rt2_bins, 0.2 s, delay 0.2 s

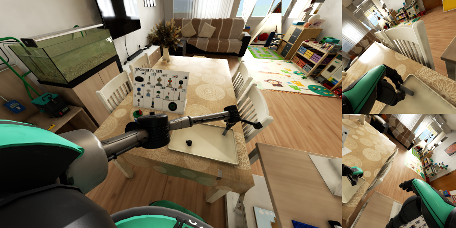R 444 -352 476, 0 0 -100, 100 0 0, 96, tips 15 -12 123, 21 106 124, 4 106 125, -13 107 122, -28 104 102. L 611 -101 87, 5 -1 -100, -98 19 -5, 16, tips 15 -31 124, 23 -63 125, 6 -62 126, -10 -40 66, -21 -39 60. Base. Head 23 42. Camera 102 32 614, 64 29 -71, 39 -92 -2

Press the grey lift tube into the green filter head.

0 128 128 128 128 128 128 0 128 128 128 128 128 128 128 128 128 128 128 128 128 128 128 128 128 128 128 128 128 255 128 122 126 128 129 128 128 129 127 128 128 127 128 128 126 128 128 128 128 128
